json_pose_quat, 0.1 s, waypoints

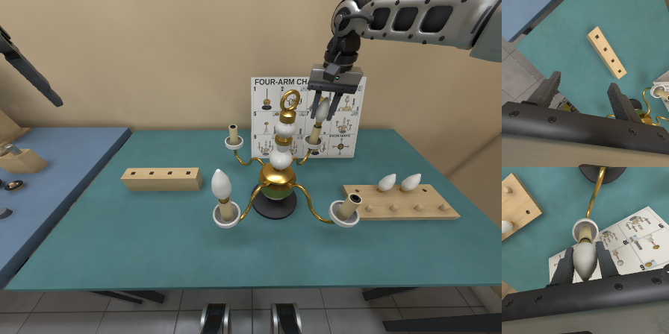R 565 -203 234, 0 0 -100, 28 96 0, 33. L 365 353 357, 20 8 -98, 64 -77 7, 76. Base. Head 0 46. Camera 121 0 476, 70 0 -72, 0 -100 0
{"right": {"position": [0.565, -0.203, 0.234], "rotation": [0.002, 0.140, 0.990, -0.001], "gripper": 0.033}, "left": {"position": [0.365, 0.353, 0.357], "rotation": [0.004, -0.934, -0.340, -0.110], "gripper": 0.076}, "base": [0.000, 0.000, 0.000], "head": [-0.001, 0.800]}

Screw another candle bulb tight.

{"right": {"rotation": [0.006, 0.570, 0.822, -0.001], "gripper": 0.000}, "left": {"position": [0.366, 0.352, 0.357], "rotation": [0.002, -0.935, -0.337, -0.110]}, "head": [0.001, 0.797]}
